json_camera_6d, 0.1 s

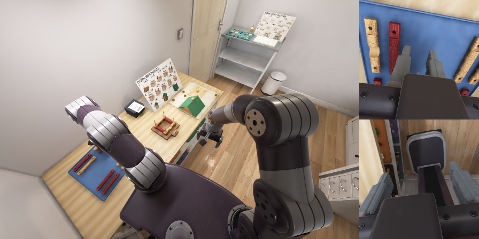R 152 118 698, 0 58 82, 90 36 -25, 94. L -472 143 886, 1 58 82, 86 41 -29, 28. Base. Head 26 55. Camera 889, 0 -58 -82
{"right": {"position": [0.152, 0.118, 0.698], "rotation": [0.442, -0.732, 0.519, 0.897, 0.362, -0.255], "gripper": 0.094}, "left": {"position": [-0.472, 0.143, 0.886], "rotation": [0.502, -0.708, 0.496, 0.865, 0.407, -0.295], "gripper": 0.028}, "base": [0.000, 0.000, 0.000], "head": [0.458, 0.954]}

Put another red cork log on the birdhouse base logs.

{"right": {"position": [0.152, 0.118, 0.699], "rotation": [0.442, -0.732, 0.519, 0.897, 0.362, -0.255], "gripper": 0.094}, "left": {"position": [-0.517, 0.158, 0.890], "rotation": [0.489, -0.712, 0.505, 0.873, 0.400, -0.281], "gripper": 0.028}, "base": [0.000, 0.000, 0.000], "head": [0.458, 0.954]}
